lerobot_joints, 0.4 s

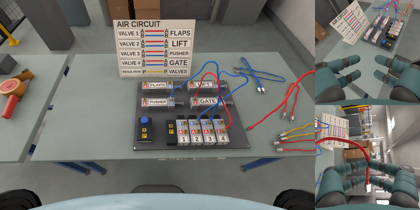R joints 13 44 64 116 104 -92 -14, 375 -433 1375, 84 54 -6, 10 -4 99, 0, tips 19 -7 108, 19 8 108, -19 11 107, -19 -11 108. L joints 60 120 -52 114 149 -67 19, 381 382 1241, 45 -60 -66, -86 -50 -13, 26, tips 19 21 109, 19 -21 109, -19 -21 109, -19 21 109. Torso joints 793. Base. Head 0 57. Camera 121 1 1480, 54 0 -84, 0 -100 0
{"right_j1.pos": 12.7, "right_j2.pos": 44.2, "right_j3.pos": 63.8, "right_j4.pos": 116.3, "right_j5.pos": 104.0, "right_j6.pos": -92.1, "right_j7.pos": -14.2, "right_grip.pos": 0, "right_thumb_x.pos": 18.6, "right_thumb_y.pos": -6.6, "right_thumb_z.pos": 108.0, "right_index_x.pos": 18.6, "right_index_y.pos": 8.5, "right_index_z.pos": 108.1, "right_middle_x.pos": -18.6, "right_middle_y.pos": 10.7, "right_middle_z.pos": 107.4, "right_ring_x.pos": -18.6, "right_ring_y.pos": -10.6, "right_ring_z.pos": 107.5, "left_j1.pos": 59.7, "left_j2.pos": 119.7, "left_j3.pos": -51.5, "left_j4.pos": 113.9, "left_j5.pos": 148.8, "left_j6.pos": -66.5, "left_j7.pos": 19.4, "left_grip.pos": 23, "left_thumb_x.pos": 18.6, "left_thumb_y.pos": 21.0, "left_thumb_z.pos": 109.2, "left_index_x.pos": 18.6, "left_index_y.pos": -21.2, "left_index_z.pos": 109.2, "left_middle_x.pos": -18.6, "left_middle_y.pos": -21.2, "left_middle_z.pos": 109.0, "left_ring_x.pos": -18.6, "left_ring_y.pos": 21.2, "left_ring_z.pos": 109.1, "t1.pos": 793.3, "forward.pos": 0.0, "left.pos": 0.0, "turn_left.pos": 0.0, "pan.pos": 0.0, "tilt.pos": 57.1}

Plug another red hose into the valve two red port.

{"right_j1.pos": 12.7, "right_j2.pos": 44.3, "right_j3.pos": 63.4, "right_j4.pos": 115.9, "right_j5.pos": 103.8, "right_j6.pos": -91.9, "right_j7.pos": -14.5, "right_grip.pos": 0, "right_thumb_x.pos": 18.6, "right_thumb_y.pos": 1.4, "right_thumb_z.pos": 101.9, "right_index_x.pos": 18.6, "right_index_y.pos": -4.1, "right_index_z.pos": 97.8, "right_middle_x.pos": -18.6, "right_middle_y.pos": -1.3, "right_middle_z.pos": 98.3, "right_ring_x.pos": -18.6, "right_ring_y.pos": 1.6, "right_ring_z.pos": 98.4, "left_j1.pos": 59.3, "left_j2.pos": 119.2, "left_j3.pos": -51.1, "left_j4.pos": 113.8, "left_j5.pos": 148.4, "left_j6.pos": -66.3, "left_j7.pos": 19.9, "left_grip.pos": 23, "left_thumb_x.pos": 18.6, "left_thumb_y.pos": 21.0, "left_thumb_z.pos": 109.1, "left_index_x.pos": 18.6, "left_index_y.pos": -21.7, "left_index_z.pos": 109.2, "left_middle_x.pos": -18.6, "left_middle_y.pos": -21.5, "left_middle_z.pos": 108.9, "left_ring_x.pos": -18.6, "left_ring_y.pos": 21.6, "left_ring_z.pos": 108.9, "t1.pos": 793.3, "forward.pos": -67.9, "left.pos": 45.4, "turn_left.pos": 0.0, "pan.pos": -0.1, "tilt.pos": 57.0}
